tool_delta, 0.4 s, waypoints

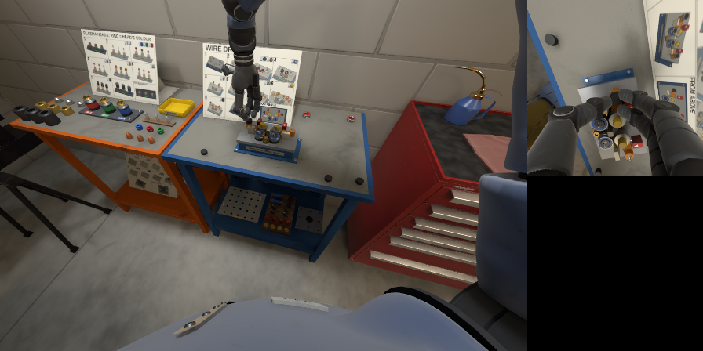R -60 411 637, 0 100 0, 51 0 86, 9, tips 0 -17 177, 15 15 178, -15 15 178. Base. Camera 535, 0 77 63, 100 0 0

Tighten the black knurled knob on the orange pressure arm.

R500499512500500485501t500500500i500500500m500500500 B500500500
